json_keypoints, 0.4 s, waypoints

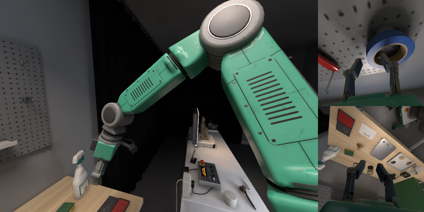R 492 -165 381, 22 26 -94, -76 64 0, 30. L 728 596 764, 83 44 34, -47 88 0, 48. Base. Head -45 7. Camera 111 -63 660, 70 -70 -13, -71 -70 0
{"right": {"points": [466.3, -196.6, 494.2, 511.6, -181.4, 381.3, 473.3, -149.1, 381.4]}, "left": {"points": [629.1, 542.6, 722.9, 712.3, 625.9, 764.2, 744.4, 566.0, 764.3]}, "base": [0.0, 0.0, 0.000], "head": [-0.790, 0.130]}

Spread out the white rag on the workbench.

{"right": {"points": [465.0, -197.5, 494.6, 510.5, -182.1, 381.8, 472.2, -149.8, 381.8]}, "left": {"points": [571.9, 504.4, 722.8, 655.1, 587.6, 764.1, 687.2, 527.8, 764.1]}, "base": [0.0, 0.2, 0.000]}
